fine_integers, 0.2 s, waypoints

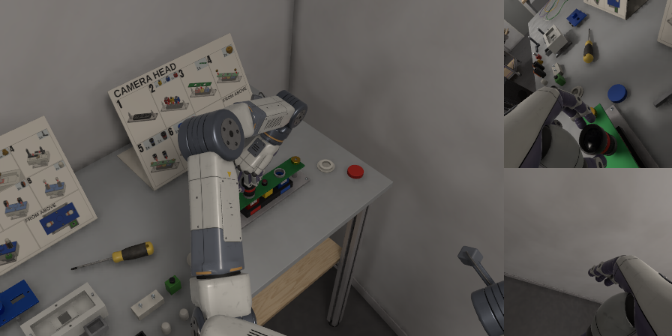R 519 43 274, 0 0 -100, 100 0 0, 96, tips 15 -12 123, 21 106 124, 4 106 125, -13 107 122, -28 104 102. L 251 665 114, 0 1 -100, 94 34 0, 43, tips 16 -17 124, 24 -76 125, 6 -75 125, -10 -40 66, -21 -39 59. Base. Camera -17 -206 1097, 21 67 -72, 95 -30 0
51896,4262,27430,22220,22205,-9,9600,1496,-1195,12309,2111,10564,12424,395,10617,12530,-1254,10667,12163,-2810,10437,10222,25074,66517,11420,-18053,-25676,-81,4317,1560,-1745,12403,2399,-7582,12544,584,-7543,12480,-982,-4041,6592,-2119,-3885,5943,0,0,0

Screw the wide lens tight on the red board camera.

51919,4206,27429,22228,22209,-4,9600,1493,-1192,12310,2112,10562,12425,393,10616,12531,-1256,10666,12164,-2811,10436,10223,25071,66444,11432,-18138,-25638,-57,4353,1512,-1664,12393,2406,-7646,12547,581,-7610,12487,-987,-4063,6612,-2093,-3887,5943,-11,-7,4
